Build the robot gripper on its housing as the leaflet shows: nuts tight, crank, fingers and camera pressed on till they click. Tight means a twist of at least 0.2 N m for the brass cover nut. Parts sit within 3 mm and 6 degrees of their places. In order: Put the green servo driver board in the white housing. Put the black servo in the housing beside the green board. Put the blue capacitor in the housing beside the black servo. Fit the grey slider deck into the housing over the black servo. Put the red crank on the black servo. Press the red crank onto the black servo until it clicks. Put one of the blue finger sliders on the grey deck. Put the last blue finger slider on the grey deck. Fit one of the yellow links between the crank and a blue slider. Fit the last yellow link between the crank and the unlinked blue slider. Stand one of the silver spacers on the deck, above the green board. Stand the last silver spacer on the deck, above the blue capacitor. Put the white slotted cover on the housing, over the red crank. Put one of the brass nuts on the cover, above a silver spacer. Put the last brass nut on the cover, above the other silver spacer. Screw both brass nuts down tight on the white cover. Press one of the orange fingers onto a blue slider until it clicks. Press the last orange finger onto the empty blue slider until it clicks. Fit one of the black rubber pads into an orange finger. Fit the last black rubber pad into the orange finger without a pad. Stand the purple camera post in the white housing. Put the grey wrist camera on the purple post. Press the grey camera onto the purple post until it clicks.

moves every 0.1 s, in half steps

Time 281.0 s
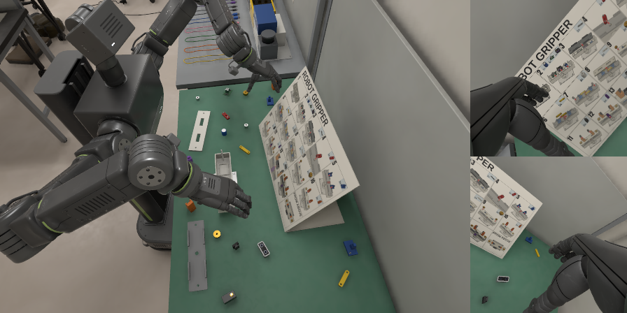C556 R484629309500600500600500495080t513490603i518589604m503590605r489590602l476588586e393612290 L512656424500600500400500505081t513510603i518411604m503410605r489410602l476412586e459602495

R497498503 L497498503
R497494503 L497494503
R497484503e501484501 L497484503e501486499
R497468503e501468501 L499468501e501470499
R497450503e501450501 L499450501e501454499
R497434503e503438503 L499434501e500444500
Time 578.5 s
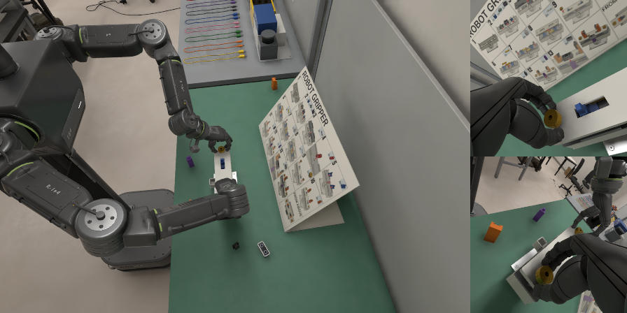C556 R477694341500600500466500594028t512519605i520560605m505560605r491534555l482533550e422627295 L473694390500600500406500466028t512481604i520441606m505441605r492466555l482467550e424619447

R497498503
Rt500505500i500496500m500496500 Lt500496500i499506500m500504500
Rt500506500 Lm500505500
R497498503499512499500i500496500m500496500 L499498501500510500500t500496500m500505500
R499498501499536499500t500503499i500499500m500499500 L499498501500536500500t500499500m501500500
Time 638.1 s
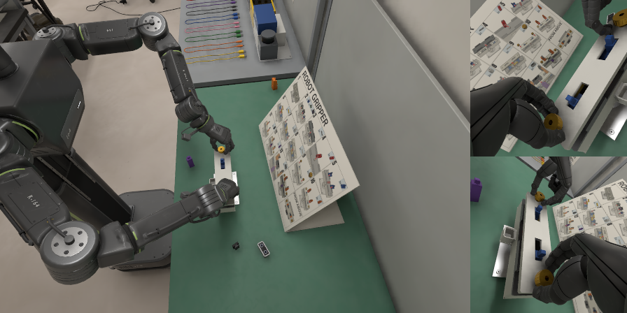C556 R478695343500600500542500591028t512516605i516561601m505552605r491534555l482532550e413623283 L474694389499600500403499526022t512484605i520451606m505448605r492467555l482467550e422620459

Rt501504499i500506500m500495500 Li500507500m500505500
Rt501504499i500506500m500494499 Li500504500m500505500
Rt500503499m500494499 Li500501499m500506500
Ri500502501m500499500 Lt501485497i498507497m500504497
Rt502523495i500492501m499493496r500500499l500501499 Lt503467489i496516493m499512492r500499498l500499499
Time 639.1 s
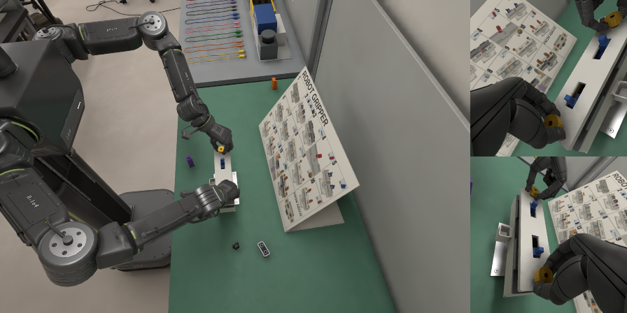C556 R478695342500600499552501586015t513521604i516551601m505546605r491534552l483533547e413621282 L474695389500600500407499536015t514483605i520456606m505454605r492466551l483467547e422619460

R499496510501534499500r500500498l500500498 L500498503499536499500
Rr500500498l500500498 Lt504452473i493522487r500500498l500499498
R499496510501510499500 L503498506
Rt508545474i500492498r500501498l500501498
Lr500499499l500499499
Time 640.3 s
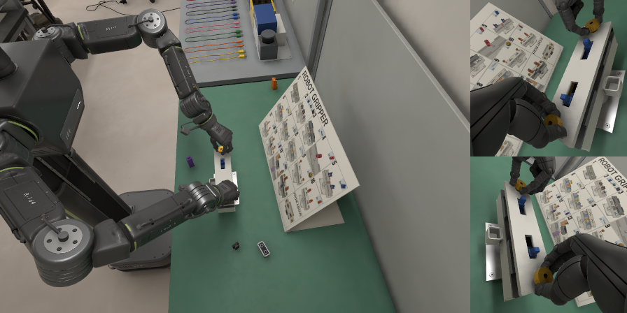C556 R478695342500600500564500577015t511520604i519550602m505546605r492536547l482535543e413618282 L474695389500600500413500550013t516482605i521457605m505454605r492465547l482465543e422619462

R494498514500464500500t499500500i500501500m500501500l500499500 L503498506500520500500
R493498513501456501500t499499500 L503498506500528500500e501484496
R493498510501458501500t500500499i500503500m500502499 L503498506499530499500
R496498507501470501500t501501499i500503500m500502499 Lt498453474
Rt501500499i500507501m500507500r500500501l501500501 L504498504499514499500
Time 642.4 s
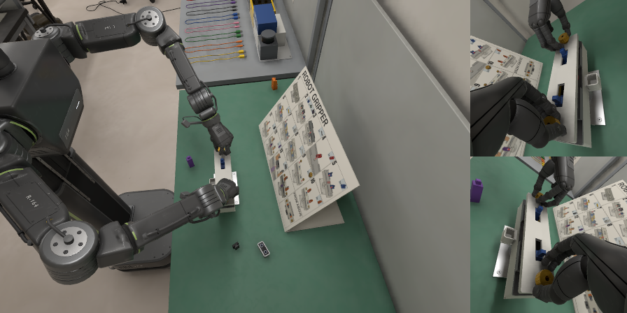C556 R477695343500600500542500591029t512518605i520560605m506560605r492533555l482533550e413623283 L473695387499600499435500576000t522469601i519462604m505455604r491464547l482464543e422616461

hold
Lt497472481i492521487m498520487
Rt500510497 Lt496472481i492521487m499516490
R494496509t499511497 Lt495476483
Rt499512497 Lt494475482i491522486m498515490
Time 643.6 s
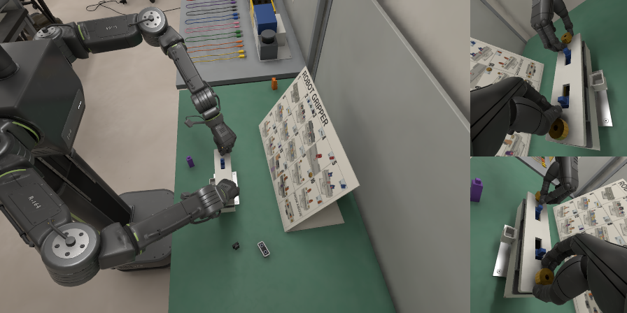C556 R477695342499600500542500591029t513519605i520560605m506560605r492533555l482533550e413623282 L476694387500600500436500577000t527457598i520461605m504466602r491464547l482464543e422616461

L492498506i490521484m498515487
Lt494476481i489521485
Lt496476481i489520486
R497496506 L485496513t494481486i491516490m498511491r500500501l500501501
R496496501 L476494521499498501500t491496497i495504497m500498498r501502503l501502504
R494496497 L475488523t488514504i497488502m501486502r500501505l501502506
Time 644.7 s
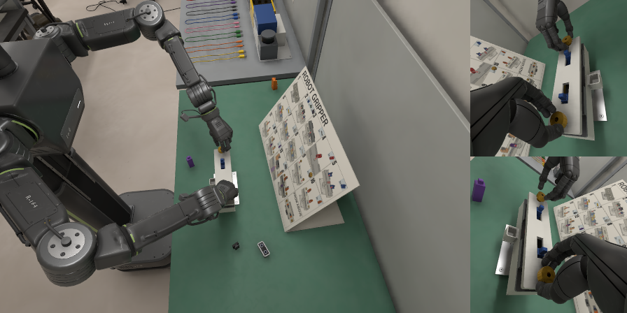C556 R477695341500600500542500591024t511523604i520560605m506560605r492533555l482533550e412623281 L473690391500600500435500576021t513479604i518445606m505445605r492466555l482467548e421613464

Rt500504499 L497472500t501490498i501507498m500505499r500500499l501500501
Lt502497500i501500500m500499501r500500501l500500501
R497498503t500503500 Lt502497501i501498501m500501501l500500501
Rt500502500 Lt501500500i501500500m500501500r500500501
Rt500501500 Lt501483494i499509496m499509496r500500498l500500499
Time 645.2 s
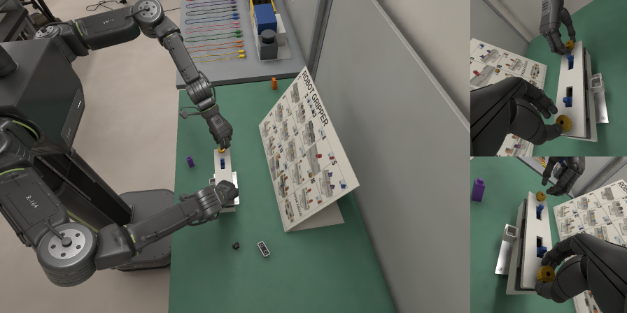C556 R477695341500600500542500591024t512523604i520560605m506560605r492533555l482533550e412623281 L473687390499600500435500576014t513475604i519448606m505448605r492466556l482467550e420611465

Rt500501500 L497498500t499498500i501500499m500501500r500501500l501500500
Rt500499500 Lt500494499i500502499m500502499r500500499l500500499
Lt501488495i499506498m500506497r500500498l500500498
Rt500498500 Lt500505502i500497502m500497502r500500499l500500499
Rt500498500 L497498500t499509503i501494502r500500501l500500501
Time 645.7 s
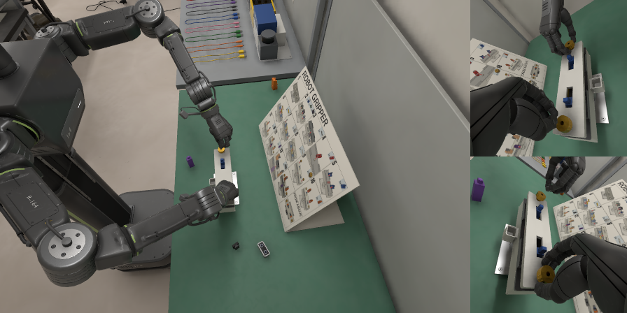C556 R477695341500600500542500591025t512522604i520560605m506560605r492533555l482533550e412623281 L473687390499600500435500576000t513463601i519454604m505454603r492466554l482467548e420611465

Rt500498500 Lm500495502
hold
Rt501499500 L497498500
hold
hold
R497498500 L493498504500474500500t500505500i500496500m500495500
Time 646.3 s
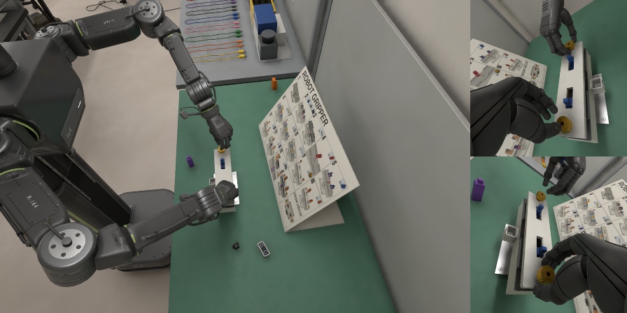C556 R477695341500600500542500591028t513519604i520560605m506560605r492533555l482533550e412623281 L473686390499600500435500576012t513473604i520448605m505449605r492466555l482467550e421611465

L487500507501446501500t500508500i500492500m500491500
L487500507501410501500
L493498504500392500500e510512473
L499496501499408496500
hold
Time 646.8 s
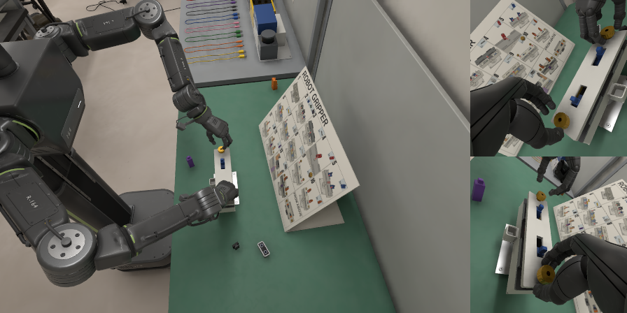C556 R477695341500600500542500591028t513519604i520560605m506560605r492533555l482533550e412623281 L472687391498600500405498532028t513480604i520440605m505440605r492466555l482467550e421611462

L500496500499472496500
L499496501
hold
L497498503
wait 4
L497500503
hold
hold
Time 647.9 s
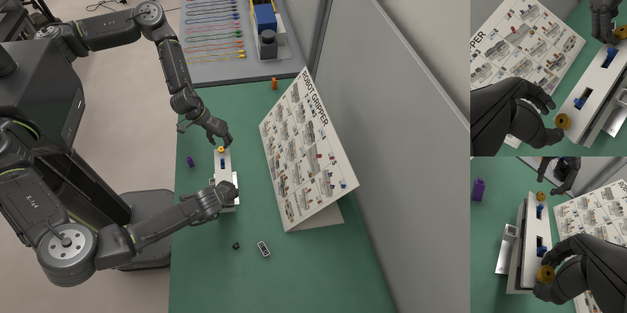C556 R477695341500600500542500591028t513519604i520560605m506560605r492533555l482533550e412623281 L472686391499600499403500525028t513480604i520440605m505440605r492466555l482467550e422612461

L500504500
L501508499501500499500
L503520497
L501530499
L500536500
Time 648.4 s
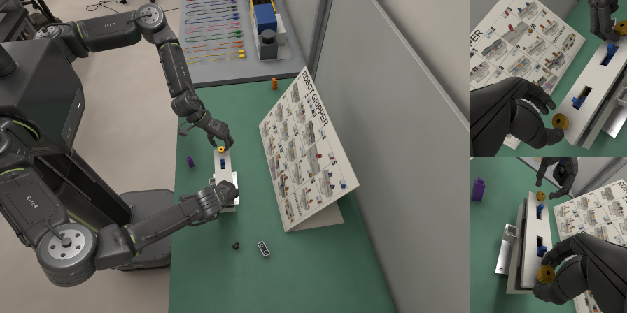C556 R477695341500600500542500591028t513519604i520560605m506560605r492533555l482533550e412623281 L473690390500600500403500525028t513481604i520440605m505440605r492466555l482467550e422614460

L499534501
L497528503
L497520503
L497512503
hold
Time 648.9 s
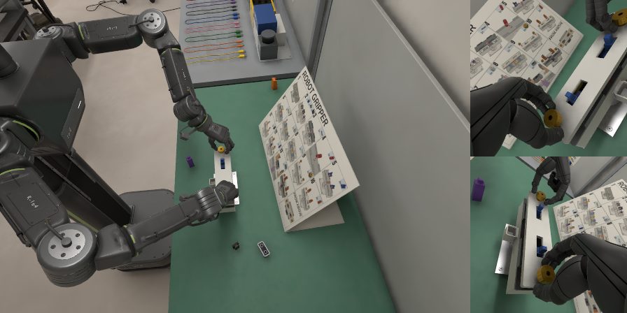C556 R477695341500600500542500591028t513519604i520560605m506560605r492533555l482533550e412623281 L473694390500600500403500525028t513481604i520440605m505440605r492466555l482467550e422617459

hold
hold
hold
R501498510t500504500i500495500m500496500 L504498499500502500500t500496500i500505500m500504500
R504498518 L513498496
R504498518t500504500i500495500m500496500 L513498496t500496500i500505500m500504500
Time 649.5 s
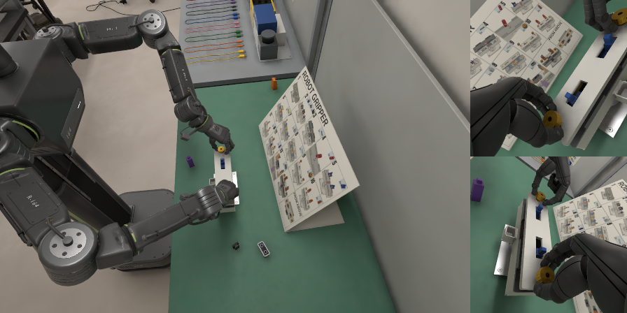C556 R477695342500600500542500591023t513520605i520555605m506556605r492533555l482533550e412623282 L474695390500600500403500526024t512481605i520445605m505443605r492466555l482467550e422618459

R503498514t500499500i500495500m500495500 Lt500501500i500505500m500504500
Ri500495500 Li500505500m500504500
R501500507500502500500i500495500m500495500 Lt501497499i500505500m500504500
Ri500494500m500495500 Li500505500m500504501
Ri500494500m500495500 Lt501497500i500505500m500504501
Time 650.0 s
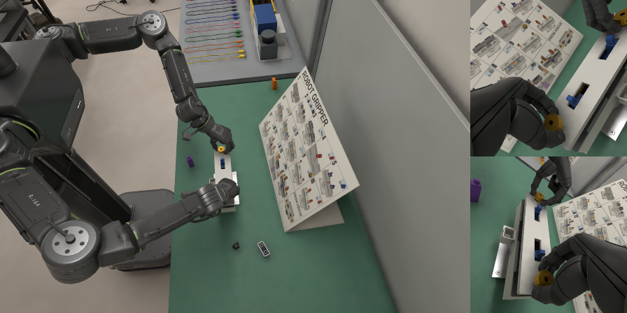C556 R478695343500600500542500591020t513515605i520548606m506549605r492533555l482533550e413623283 L475695390500600500403500526022t512485605i520452606m505449606r492466555l482467550e423618458

Ri500494500m500495500 Li500505500m500505500
Ri500499499m500495500 Lm500506500
Rt501514498i498494498m499496498 Li500500499m500506499
R499498501500502500500t503533489i496486493m499489493r500501498l501500498 L499500501500502500500t501487498i499506498m500504498
R499498501500514500500t506547477i494479488m498482487r500500497 L499500501500514500500t503468490i496514494m499511493r500500498l501500499e500490500
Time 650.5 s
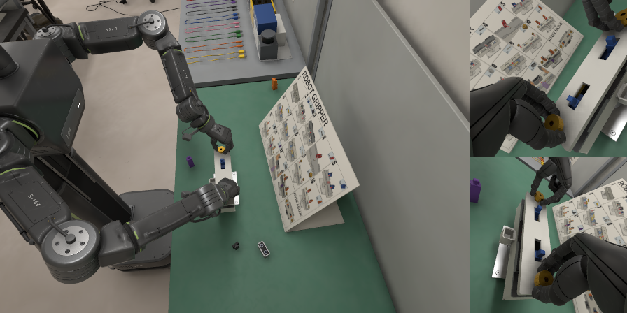C556 R478695343499600500543500590017t513516605i520545606m506546605r492534555l482533549e413623283 L475695389500600500403500526019t512485605i520454605m505454606r492466555l482467550e423618458

R501498501499528499500t507549472i494477486m498480486l501500498 L497500500500528500500t504460484i495518492m499515490l501500498
R501498501499540499500t506548473r500500498l500500498 L499498501500540500500t505459482i496519490m499516489r500500497
R501498501499544499500i493478487r500500498l500500498 L499498501500544500500t505456479i495521488m500518488l501500498
R503496503501534499500m498479486r500500498l500500498 L500498500499536499500t504456478i494522488m499519488r500500498l501500498
R503496503501522499500 Lr500500498l500500498
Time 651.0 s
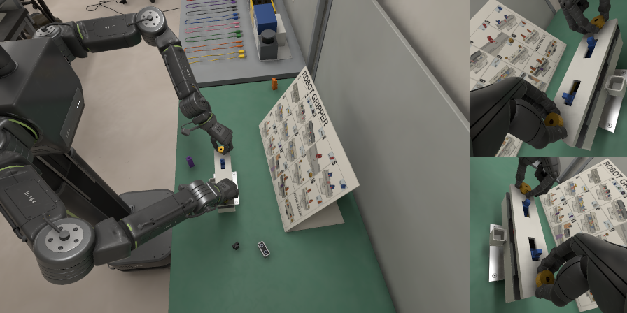C556 R478695343500600499562501579014t508518604i521544605m505547605r492533551l482533546e413619282 L474695389500600500412500548015t517482605i521455606m505455605r492466552l483467546e422616459

Rt511547473m498478485r500500498l500501498 Lt502453474i493524486m499520486r500500498l500500498
L500498500t500453474r500500498l500500498
Lm499519487r500500498
Rt513547474r500501499l500501498 Lr500499498l500499499
hold
hold
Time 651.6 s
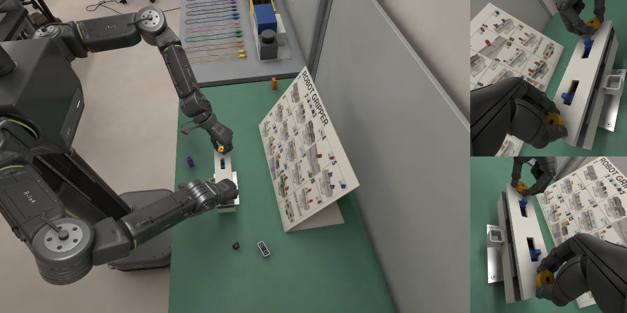C556 R478695343500600499564501577014t508518604i521544605m505547605r492534548l482535543e413618282 L474695389500600500413500550014t517482605i520455606m504455604r492466548l482466544e422616460

R504496501500510500500t514547473r499501499 L500498500500510500500
R506496500500520500500e506484506 L499498499500520500500t498453474r500499499l500499499
R506496500501528499500 L499498499500528500500
R506496500501530499500 L500498497500530500500
R501496501501524499500t514547472i493477486r500501499 L500498497500524500500
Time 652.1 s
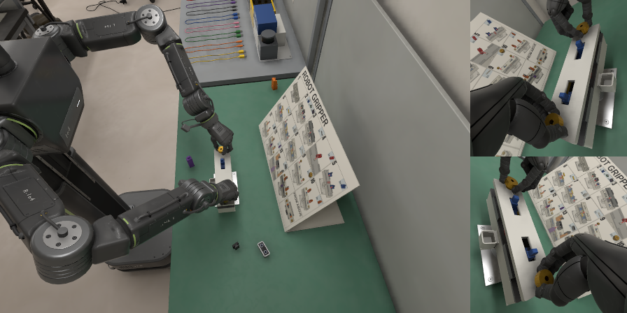C556 R478695342500600500573500568014t509519604i521544605m505547604r491535547l482535543e413616282 L474695389500600500421500561014t517482605i520456605m504455605r492465547l482465543e422614460

R503496503
Lt497453474i494522488r499499499
hold
hold
Rt516547472i493476485 Lt496453474i494521488m499519487
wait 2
R501498501499508499500 L501498504501510499500t495453473i494520488
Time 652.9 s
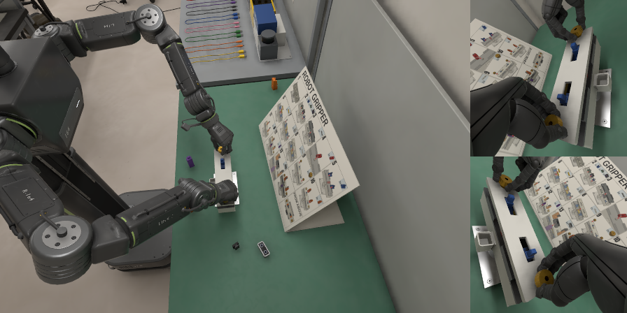C556 R478695342500600500576500565014t508519604i521545605m505547604r491536547l482535542e413616282 L474695388500600500423500564013t517482605i520457605m505455605r491464547l482465543e422613459

R501498501499514499500 L500498503501520499500e500502500
R501498501500520500500t517547472i493475485e503496503 L500498503500528500500e500512506
R501498501500522500500 L500498503500530500500
R503498503499518501500 L503498506499524499500i495518490
R503498503t517547472i493474484 Lt496454474i495515491m498522486
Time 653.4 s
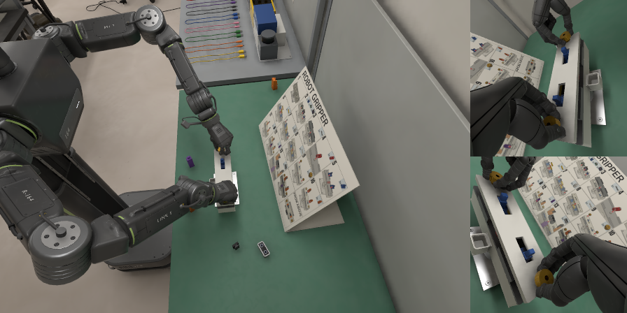C556 R478695342500600500582500557014t508519604i521545606m505547604r491536547l482535542e413616282 L473695388499600500433499575012t515481604i519459604m505454605r491464547l482465543e422615460

L507498507
hold
Li495514492
Li495513493
Ri493473483
hold
Li495512493m498522485
hold
R501498504500500500500t515538482i494479488m499483490 L507498507501498499500t497462483i496509496m499517490
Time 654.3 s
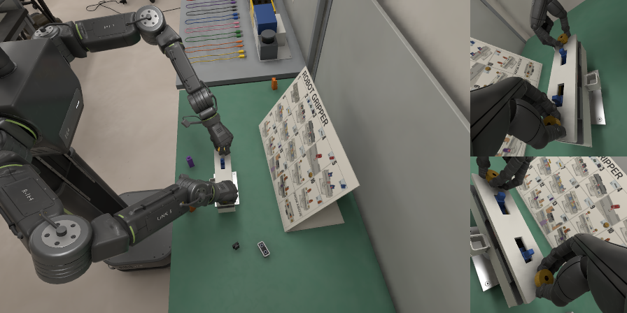C556 R478695342500600500583500556014t508519604i521545606m505547604r491536547l482535542e413616282 L473695388500600500435500576011t516481604i520460604m505454605r491464547l482465543e422615460

R499498504500484500500t506514497i498492497m499494497 L509500508503482500500t497486497i499503499m500506497
R499498504500466500500t500499500i500501500m501500500 L509500508503464500500t500501500i501500500m500499500
R500498506500458500500t500499500i500502500m501501500 L507500510500456500500t499501500i501500499
R499498504500460500500t501499500i500502500m501502500 L506498508499458499500t498501499i500500499m500498500
R499496504501472499500t500500499i500502500m500503500 L501498507499470499500t497500499i500500499m500497500
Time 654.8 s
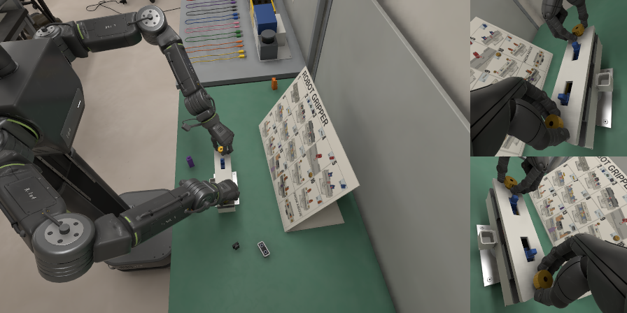C556 R479695343499600500570501571021t509514604i521547606m505549605r491536547l482535542e414615283 L475695389499600500421500562019t518486604i521456605m505452605r491464547l482465543e422615460

R494496503500482500500t501499499i500507500m500506500r500499501l500500501 Lt497501499i501494499m500493500r500501501l500500501
R494498500t503498500i499512500m500510501r500498503l501498502 L494498506t495502500i500484500m500489500l501502502
R492498497500498500500t504501501r500499505l500499503 L490498504t494500500i500483500r500501505l500502504
R490498493t503502501m500505500l501498504 L486498506t496498501i498491501r500501504l500501503
R489496492t501505501r500500502l500499504 L486498506t499496501
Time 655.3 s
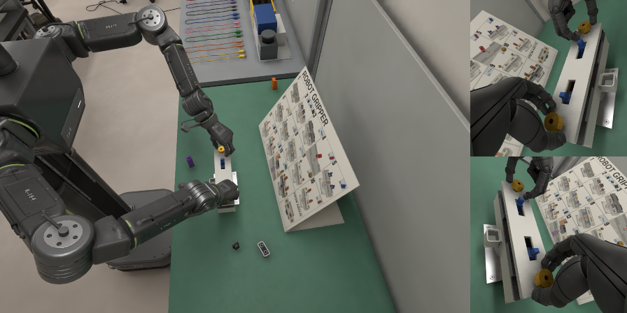C556 R478695342499600500567500575032t512515605i520559606m506559605r491534552l482533546e413616282 L474695389500600500418500557034t512486604i521439605m505440605r491466551l482467547e422616461

R490488493t501505500r500500502 L487500507500494500500t501495500r500502503l501500501
R492478497l500500502 L490500504500488500500t501495500r500501503l501500501e500500500
R494460500r500500502e496482496 L493500504500478500500r500500502l500500501
R496444501r500500502l500500501e493476493 L497498503500470500500r500500501l500500501
R497436500l500500501e494472494 L497498503500466500500r500500501l500500501
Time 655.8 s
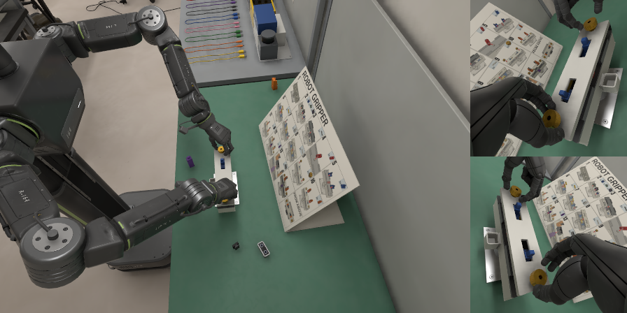C556 R477689341500600500567500574028t513519604i520560606m506559605r492534555l482533549e411614280 L473695390500600500412500548028t513481605i520440605m505440605r491467554l482467548e422616462

R499438501 L496498501500464500500l500500501
R504450496 L496498501501464499500r500499501l500500501
R510466490 L499498501501464499500l501500501
R510480490 L499500501501474499500
L499498501500484500500
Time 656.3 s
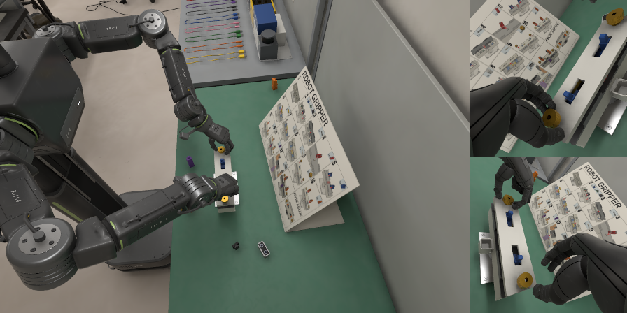C556 R478681340500600500567500574028t513519604i520560606m506559605r491534555l482533550e410610279 L473695390500600501404500528028t513481605i520440605m505440605r492466555l482467549e422618460

Ll500500501
R499496501
hold
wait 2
L506500500t500497500i500502500m500503500
L513498499499500499500t500495500i500505500m500505500
